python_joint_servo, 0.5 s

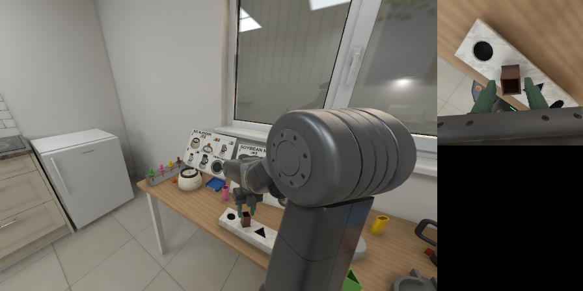R joints -48 14 101 0 65 2, 350 230 103, 0 0 -100, 72 -69 0, 45. Torso joints 255. Base. Camera -94 55 595, 76 54 -37, 58 -81 0
arm.servo_j([-0.846, 0.249, 1.757, 0.002, 1.131, 0.042])
arm.gripper.move(0.045)
torso.move(0.255)
base.move(0.000, 0.000, 0.000)

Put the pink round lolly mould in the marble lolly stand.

arm.servo_j([-0.875, 0.384, 1.470, 0.002, 1.285, 0.071])
arm.gripper.move(0.072)
